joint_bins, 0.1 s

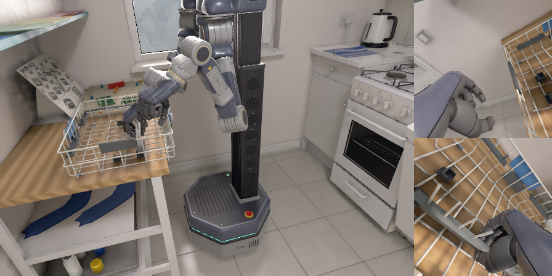R joints -46 38 -20 71 -20 -96 55, 412 160 844, -7 -13 -99, 100 4 -7, 13, tips 15 33 124, 22 60 125, 4 60 124, -13 60 121, -28 59 109. L joints 91 28 -36 128 45 -102 -7, 344 421 1007, 17 0 -98, -95 -26 -17, 17, tips 15 -24 124, 15 -69 125, 6 -43 75, -10 -41 66, -21 -40 59. Torso joints 582. Base. Camera 339 1111 1328, -19 -85 -50, -97 25 -6

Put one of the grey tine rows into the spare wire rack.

128 128 128 129 128 127 128 0 128 128 128 128 128 128 128 128 128 128 128 128 128 128 128 128 128 128 128 128 128 128 45 128 128 128 128 128 128 128 128 128 128 128 128 128 128 128 128 128 128 128
